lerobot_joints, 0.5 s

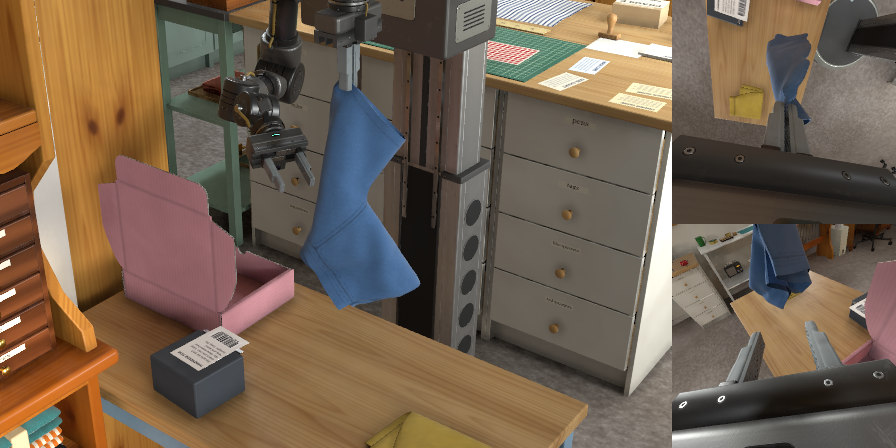R joints -12 14 -18 122 -50 -24 20, 346 -5 254, 40 85 -35, 90 -43 0, 50. L joints 130 30 -114 122 -69 28 91, 441 202 531, 0 -1 -100, -100 0 0, 3. Torso joints 931. Base. Camera 1638 1184 1109, -67 -57 -47, -64 77 0
{"right_j1.pos": -11.6, "right_j2.pos": 14.0, "right_j3.pos": -18.0, "right_j4.pos": 121.6, "right_j5.pos": -50.2, "right_j6.pos": -24.3, "right_j7.pos": 19.6, "right_grip.pos": 45, "left_j1.pos": 130.0, "left_j2.pos": 29.5, "left_j3.pos": -114.0, "left_j4.pos": 122.1, "left_j5.pos": -68.7, "left_j6.pos": 27.5, "left_j7.pos": 90.8, "left_grip.pos": 3, "t1.pos": 930.8, "forward.pos": 0.0, "left.pos": 0.0, "turn_left.pos": 0.0}

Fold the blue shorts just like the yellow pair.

{"right_j1.pos": -27.9, "right_j2.pos": 0.6, "right_j3.pos": -17.3, "right_j4.pos": 128.2, "right_j5.pos": -33.4, "right_j6.pos": -33.3, "right_j7.pos": -0.1, "right_grip.pos": 45, "left_j1.pos": 130.0, "left_j2.pos": 29.5, "left_j3.pos": -114.0, "left_j4.pos": 122.1, "left_j5.pos": -68.7, "left_j6.pos": 27.5, "left_j7.pos": 90.8, "left_grip.pos": 0, "t1.pos": 930.9, "forward.pos": 0.0, "left.pos": 0.0, "turn_left.pos": 0.0}
